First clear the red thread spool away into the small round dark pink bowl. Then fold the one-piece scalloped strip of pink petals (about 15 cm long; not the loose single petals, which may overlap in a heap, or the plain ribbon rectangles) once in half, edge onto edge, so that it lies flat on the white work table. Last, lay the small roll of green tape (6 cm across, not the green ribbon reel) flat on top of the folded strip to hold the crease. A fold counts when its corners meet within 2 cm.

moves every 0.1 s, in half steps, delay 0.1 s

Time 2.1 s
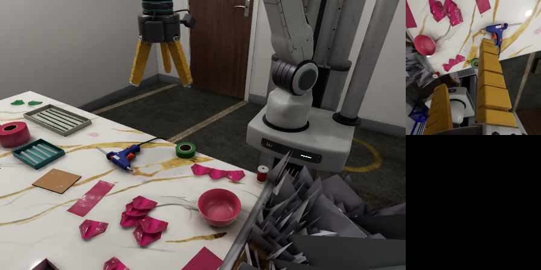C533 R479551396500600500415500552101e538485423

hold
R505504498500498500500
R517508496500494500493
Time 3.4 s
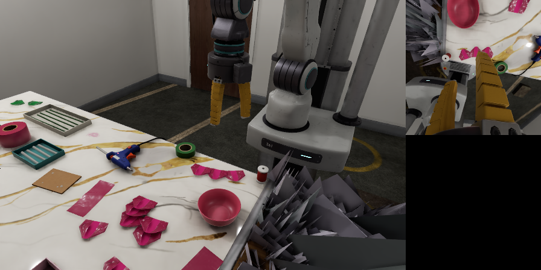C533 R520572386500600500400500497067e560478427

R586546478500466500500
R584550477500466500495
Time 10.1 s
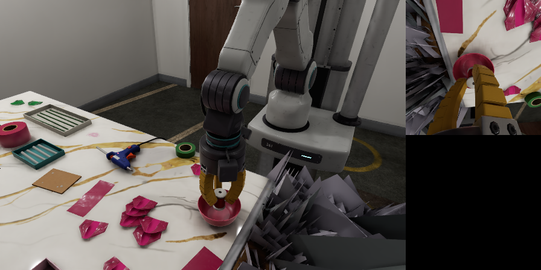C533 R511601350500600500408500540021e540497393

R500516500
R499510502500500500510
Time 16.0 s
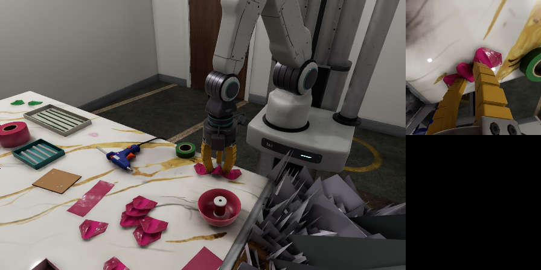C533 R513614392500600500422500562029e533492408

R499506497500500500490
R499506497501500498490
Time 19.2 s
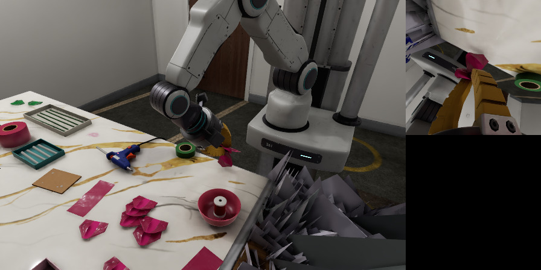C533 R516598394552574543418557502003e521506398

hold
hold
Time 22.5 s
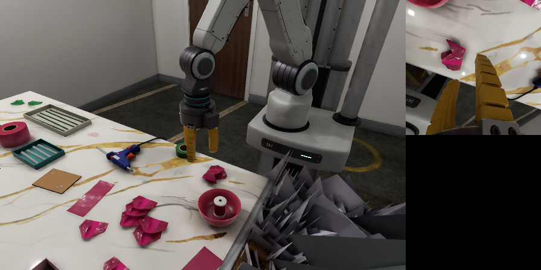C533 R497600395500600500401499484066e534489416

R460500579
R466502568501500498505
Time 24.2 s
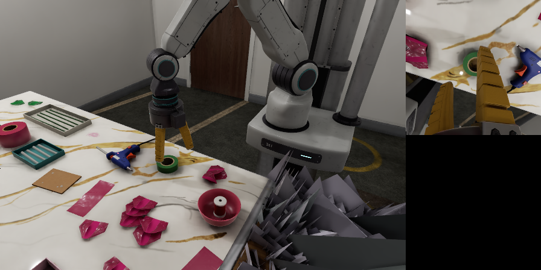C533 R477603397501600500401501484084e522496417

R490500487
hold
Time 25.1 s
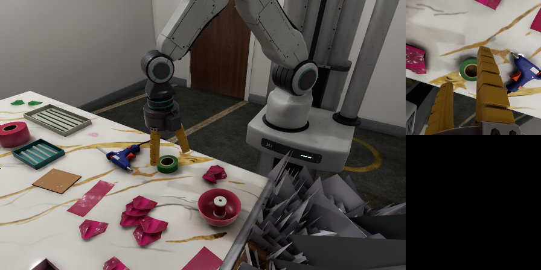C533 R476603395500600500401500484084e520498415

R500500500
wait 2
R501510498
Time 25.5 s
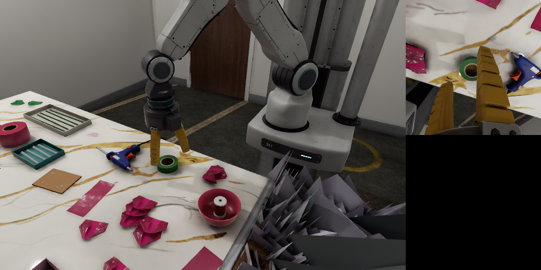C533 R476603395500600500401500484084e520498415

R503522497500500500494
R503534497
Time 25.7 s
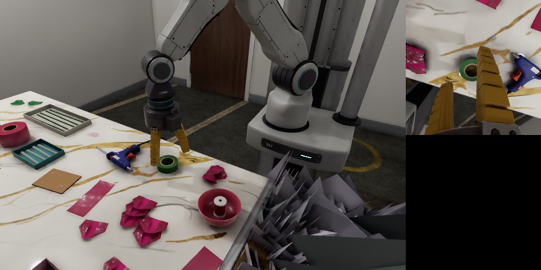C533 R476605395500600500401500484084e519499415

R503540499500500500491
R500536500
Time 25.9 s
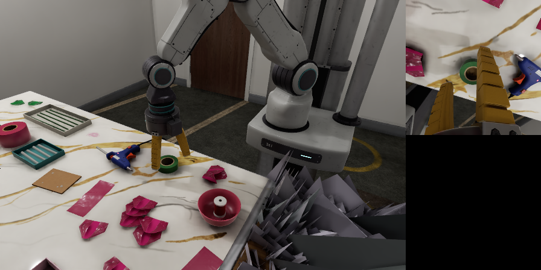C533 R476609394500600500401500484084e517501414

R500526500
R500514500
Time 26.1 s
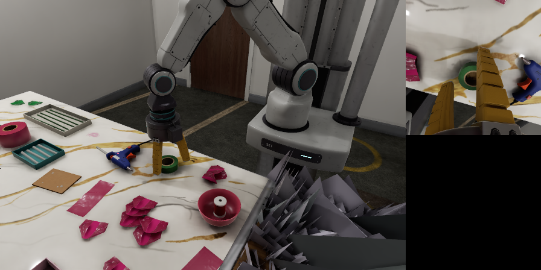C533 R476613394500600500401500484077e516502413

hold
hold
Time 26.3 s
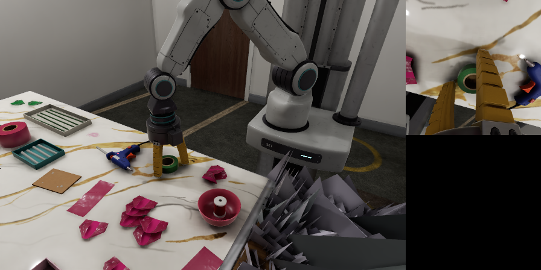C533 R476614394500600500401500484076e516503413

R500500500500500500463
hold
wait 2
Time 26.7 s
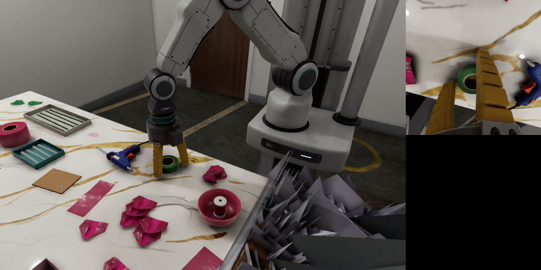C533 R476614394500600500401500484076e516503413

hold
hold
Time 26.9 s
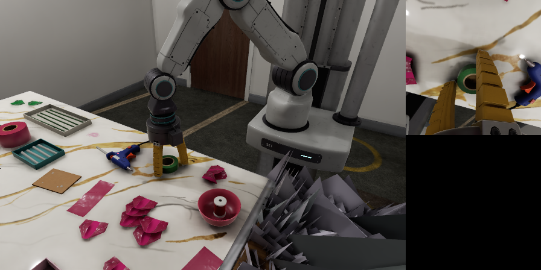C533 R476614394500600500401500484067e516503413

hold
hold
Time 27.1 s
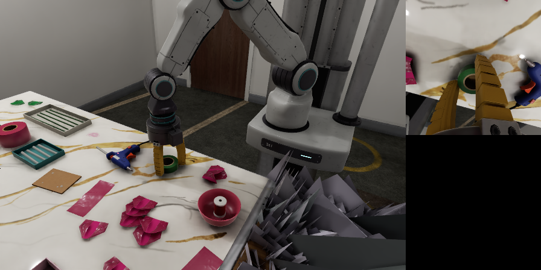C533 R476614394500600500401500484059e516503413

hold
hold
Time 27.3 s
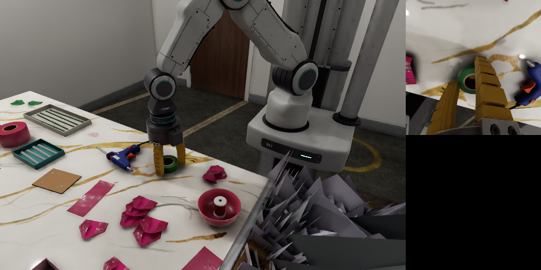C533 R476614394500600500401500484058e516503413

hold
hold
R500488500
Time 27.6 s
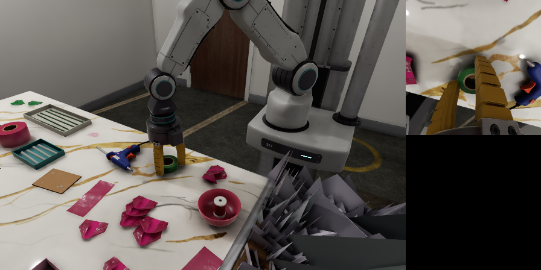C533 R476614394500600500401500484058e516503413

R501472498
R505446498
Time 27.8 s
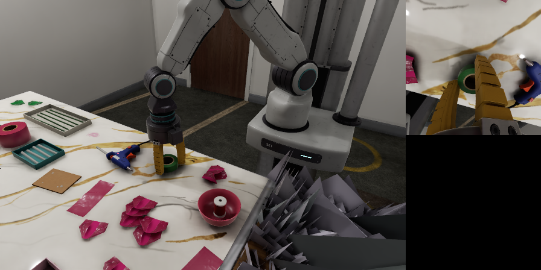C533 R476612394500600500401500484058e516502413

R517430496
R549446486
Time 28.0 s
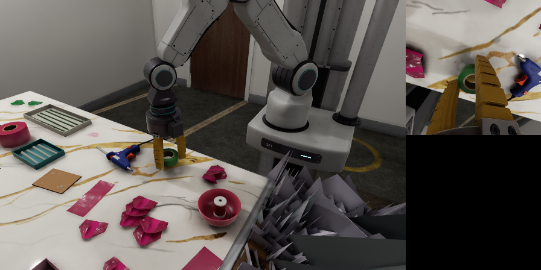C533 R477605394500600500401500484058e519499414

R582474476
R597492472
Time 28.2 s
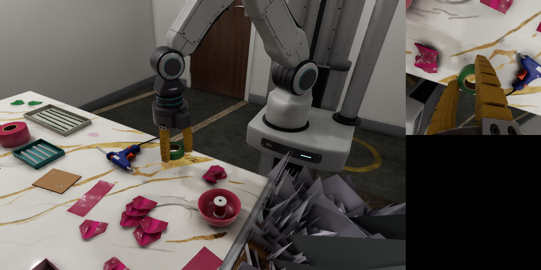C533 R484600392500600500401500484058e525494415

R597498472
R592500474
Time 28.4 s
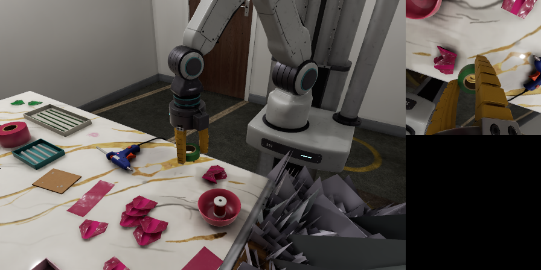C533 R495600389500600500401500484058e531491414

R581502478
R552510485
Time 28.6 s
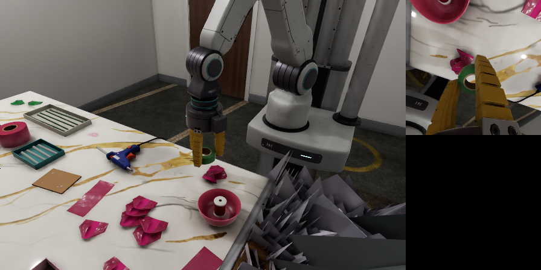C533 R505600387500600500401500484058e537488413

R525516493
R508512497
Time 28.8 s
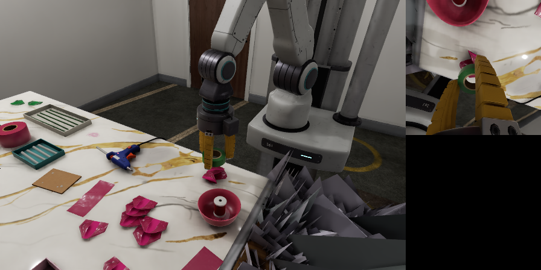C533 R510601386500600500401500484058e540487412

hold
hold
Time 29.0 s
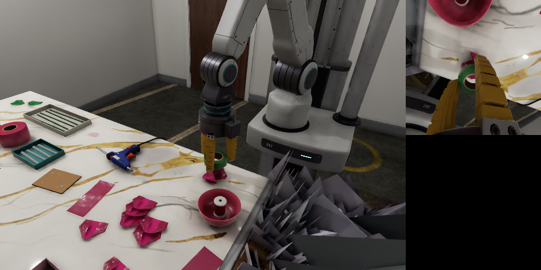C533 R510602385500600500401500484058e540488411

hold
R497510501
R497522501
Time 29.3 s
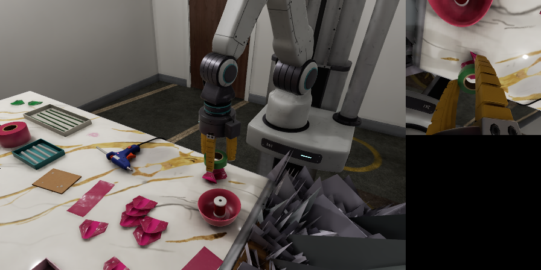C533 R510602385500600500401500484058e539488411

R498528499
R498528499
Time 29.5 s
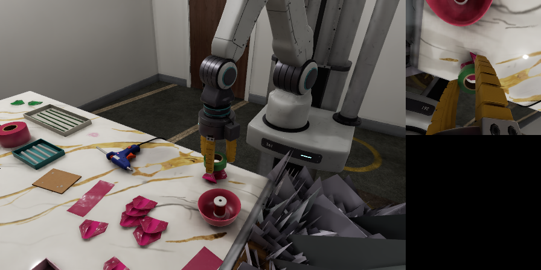C533 R510604385500600500401500484058e538489410

R500526500
R500522500
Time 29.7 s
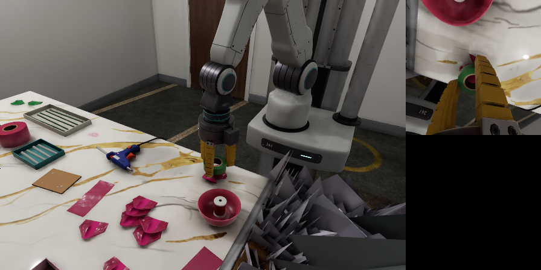C533 R510608385500600500401500484058e536490408

R500520500
R500518500500500500519
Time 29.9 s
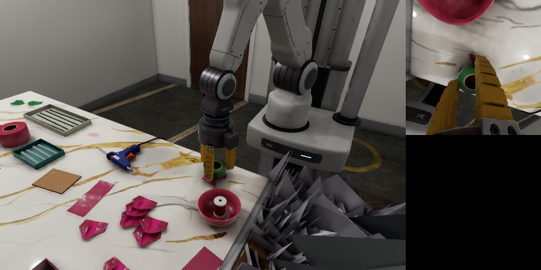C533 R510610385500600500401500484058e535492407

hold
hold
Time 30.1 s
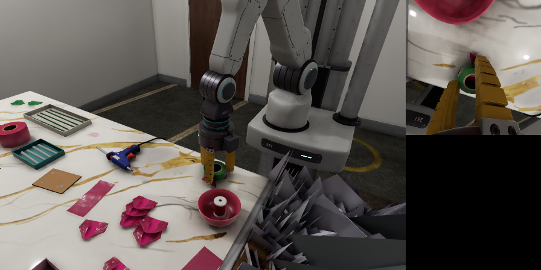C533 R510612385500600500401500484058e534493406

R498500499
hold
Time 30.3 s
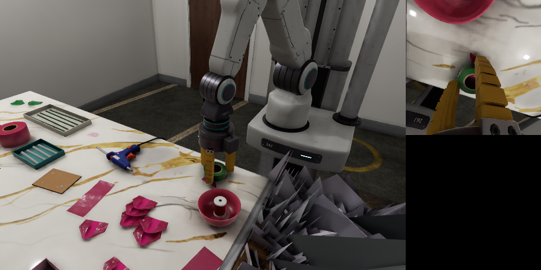C533 R510612385500600500401500484063e533493406

hold
hold
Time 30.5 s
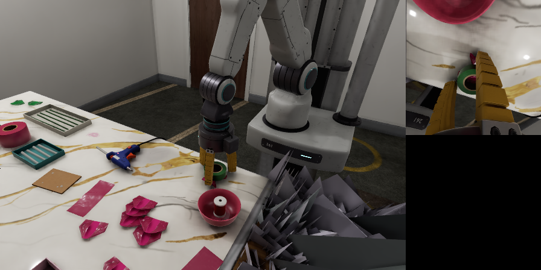C533 R510613385500600500401500484075e533493406

hold
R499488502
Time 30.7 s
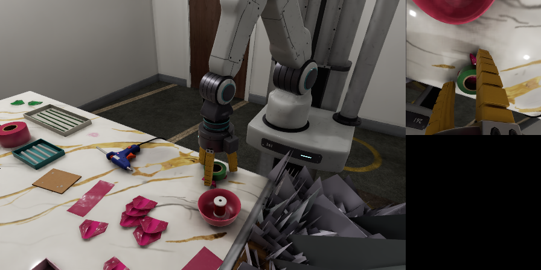C533 R510613385500600500401500484077e533493406

R499474502
R500456500
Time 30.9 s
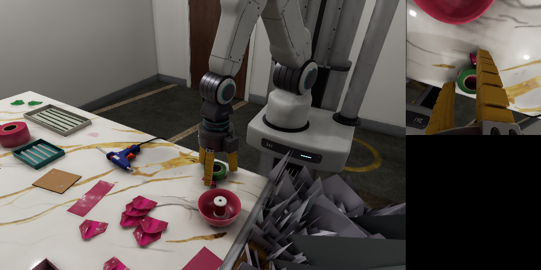C533 R510612385500600500401500484077e534492406

R498442499500500500507
R500426500
